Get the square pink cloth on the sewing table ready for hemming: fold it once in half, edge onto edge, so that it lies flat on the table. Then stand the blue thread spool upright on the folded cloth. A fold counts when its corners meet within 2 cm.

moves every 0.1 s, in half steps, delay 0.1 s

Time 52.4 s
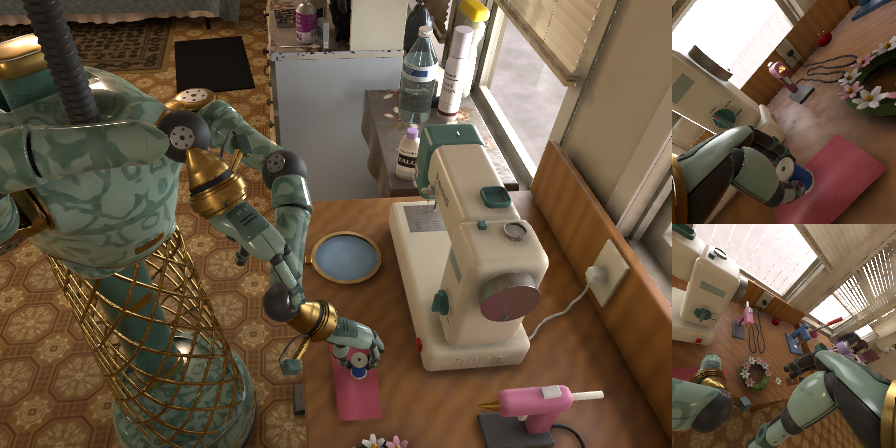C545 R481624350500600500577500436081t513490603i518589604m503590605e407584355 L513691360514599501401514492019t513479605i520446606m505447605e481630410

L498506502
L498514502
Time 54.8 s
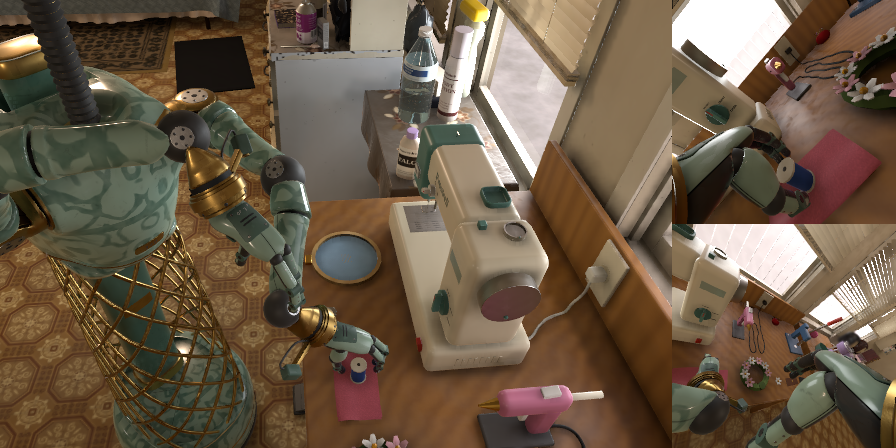C545 R481624350500600500577500436081t513490603i518589604m503590605e407584355 L513694360514599501401514492046t513490604i520431605m506432605e480632410

L498456504
L498444508
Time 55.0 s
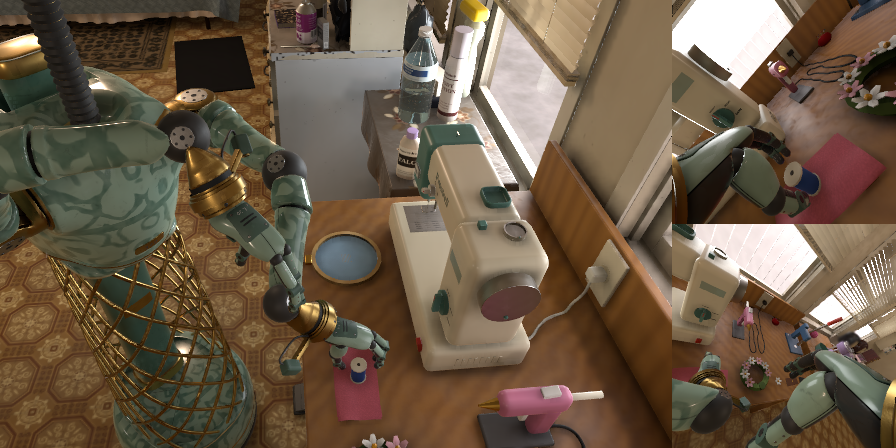C545 R481624350500600500577500436081t513490603i518589604m503590605e407584355 L513690360514599501401514492046t513490604i520431605m506432605e481630410

L499442524
L499444542e527466537
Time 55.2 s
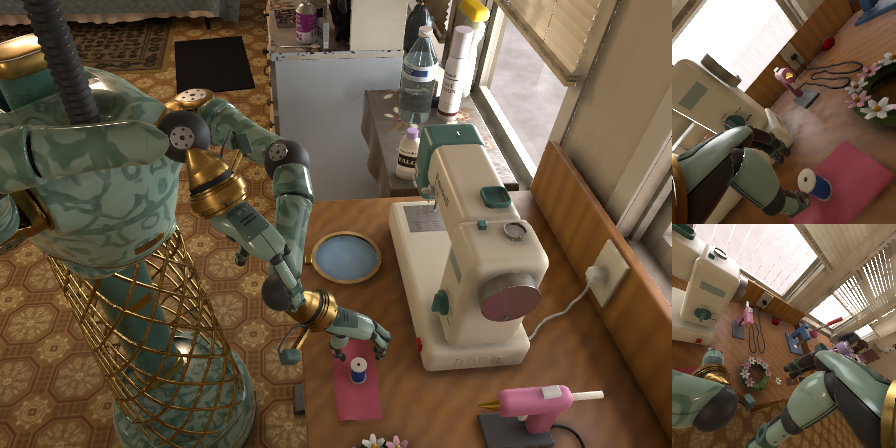C545 R481624350500600500577500436081t513490603i518589604m503590605e407584355 L513683361514599501401514492046t513490604i520431605m506432605e482625412

L500448554
L500452560
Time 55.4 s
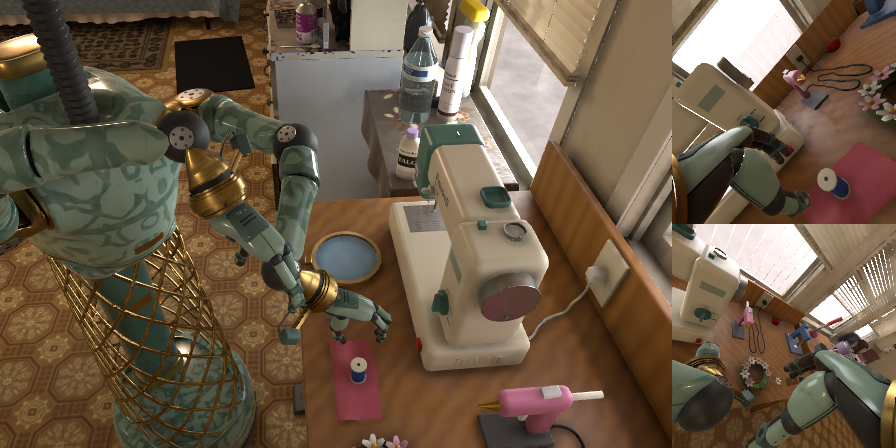C545 R480624350500600500577500436081t513490603i518589604m503590605e407584355 L513677366514599501401514492046t513490604i520431605m506432605e485621417

L500462552502500500500
L499472538
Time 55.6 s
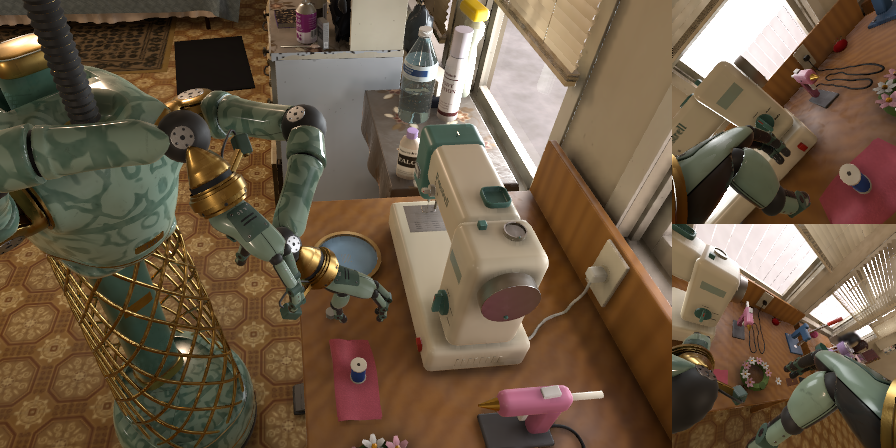C545 R481624350500600500577500436081t513490603i518589604m503590605e407584355 L513672372514599500401514492046t513490604i520431605m506432605e488616423

L497486520
L496496506
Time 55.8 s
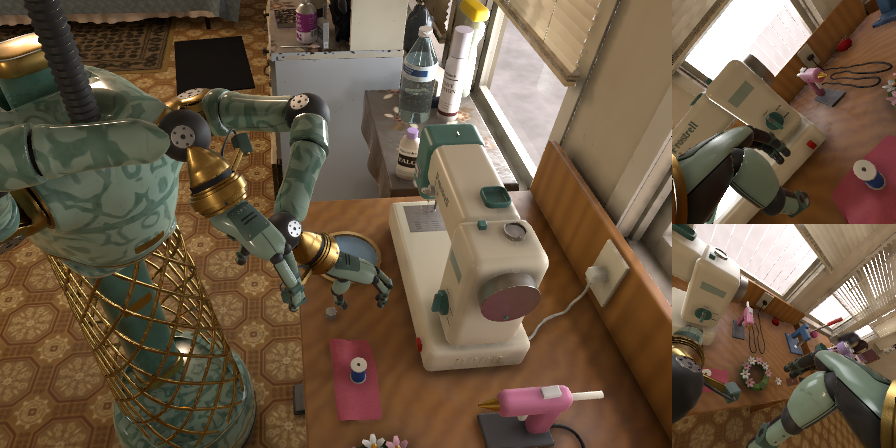C545 R481624351500600500577500436081t513490603i518589604m503590605e407584355 L514669376514599501401514492046t513490604i520431605m506432605e490614427

hold
hold
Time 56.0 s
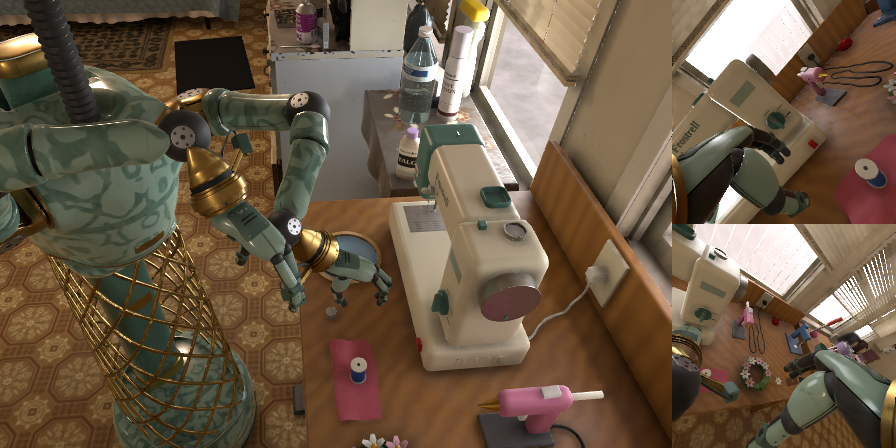C545 R481624350500600500577500436081t513490603i518589604m503590605e407584355 L514669376514599501401514492046t513490604i520431605m506432605e490613428

hold
hold
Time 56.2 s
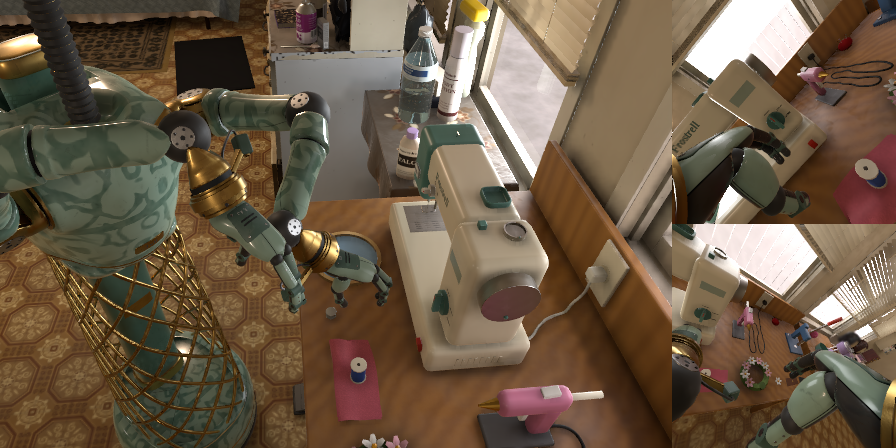C545 R481624350500600500577500436081t513490603i518589604m503590605e407584355 L514669376514599501401514492046t513490604i520431605m506432605e490613428

hold
L496500500
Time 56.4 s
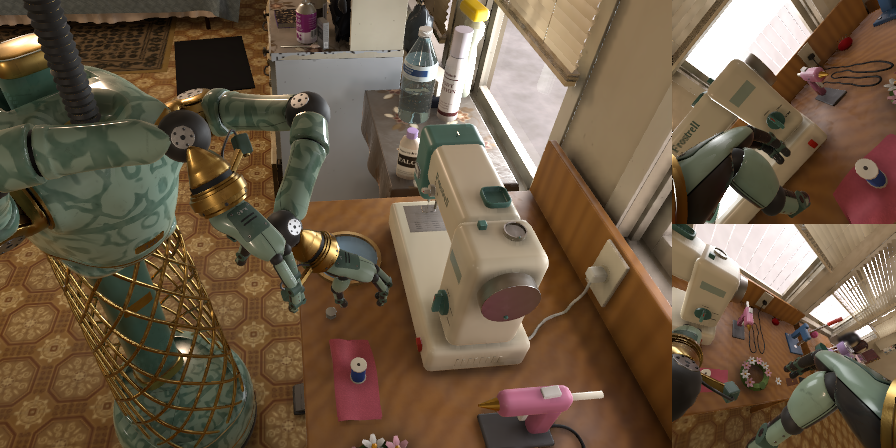C545 R481624350500600500577500436081t513490603i518589604m503590605e407584355 L514669376514599501401514492046t513490604i520431605m506432605e490613428

hold
hold
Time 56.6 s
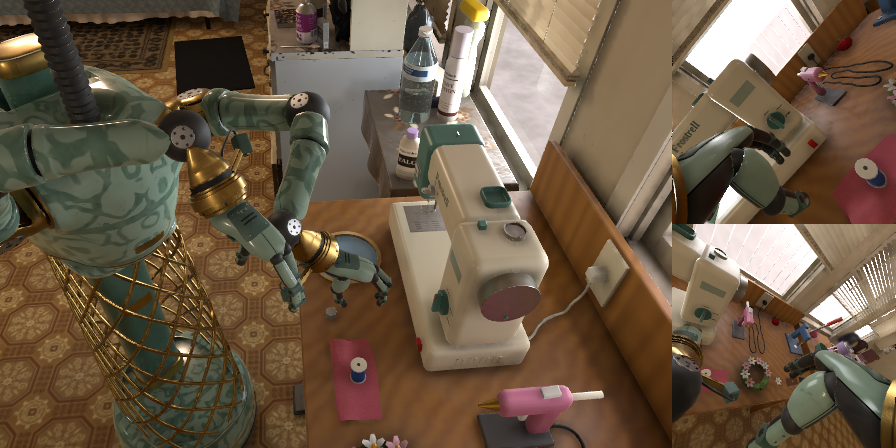C545 R481624350500600500577500436081t513490603i518589604m503590605e407584355 L513670376514599501401514492046t513490604i520431605m506432605e490613428

hold
L498498500
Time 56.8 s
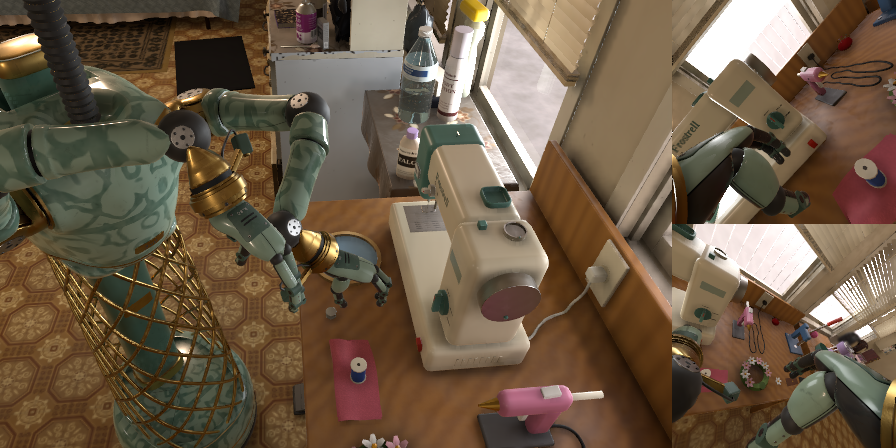C545 R481624350500600500577500436081t513490603i518589604m503590605e407584355 L513670376514599501401514492046t513490604i520431605m506432605e490613428

hold
hold
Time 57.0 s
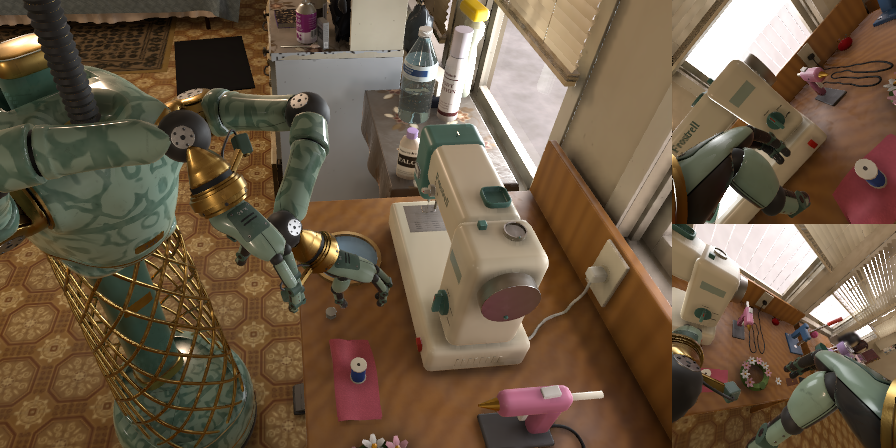C545 R481624350500600500577500436081t513490603i518589604m503590605e407584355 L514669376514599501401514492046t513490604i520431605m506432605e490613427

hold
hold
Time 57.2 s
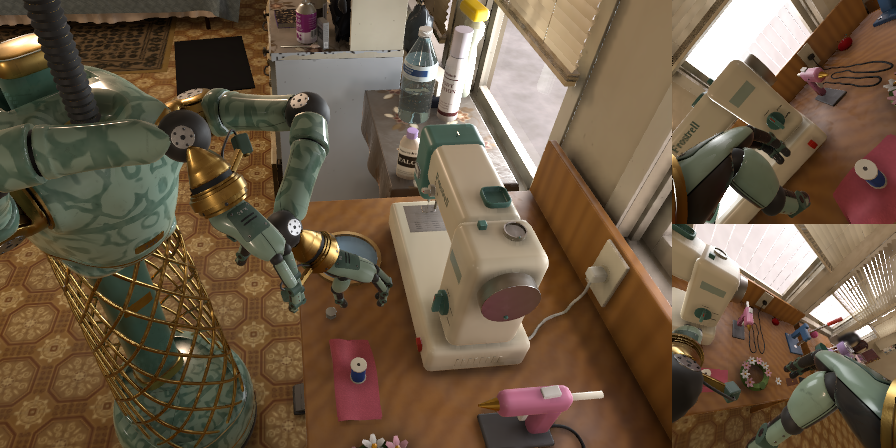C545 R481624350500600500577500436081t513490603i518589604m503590605e407584355 L514669376514599501401514492046t513490604i520431605m506432605e490613427

hold
hold
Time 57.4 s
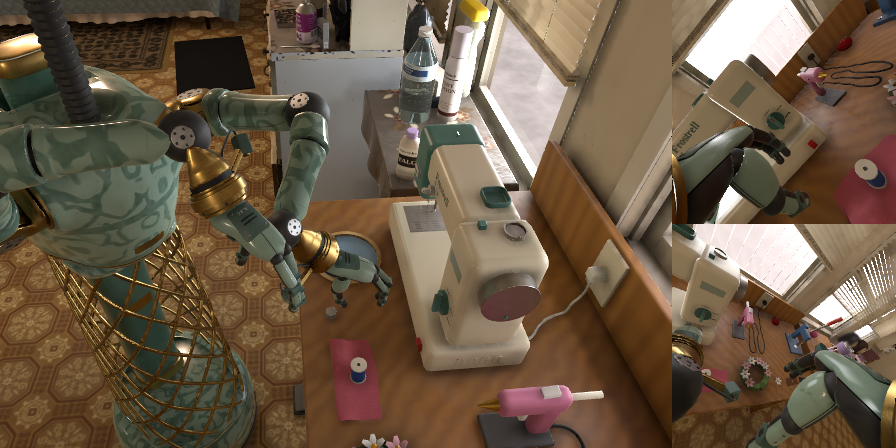C545 R481624350500600500577500436081t513490603i518589604m503590605e407584355 L514669376514599501401514492046t513490604i520431605m506432605e490613427

hold
hold
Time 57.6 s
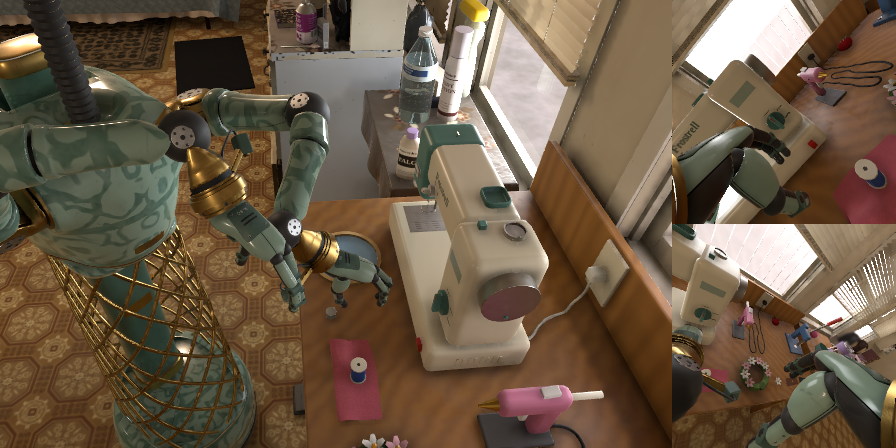C545 R481624350500600500577500436081t513490603i518589604m503590605e407584355 L514669376514599501401514492046t513490604i520431605m506432605e490613427

hold
hold
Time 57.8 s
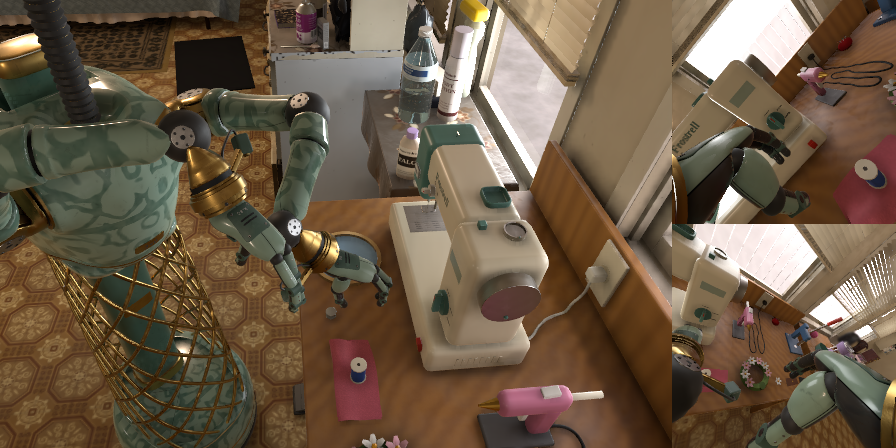C545 R481624350500600500577500436081t513490603i518589604m503590605e407584355 L514669376514599501401514492046t513490604i520431605m506432605e490613427

done
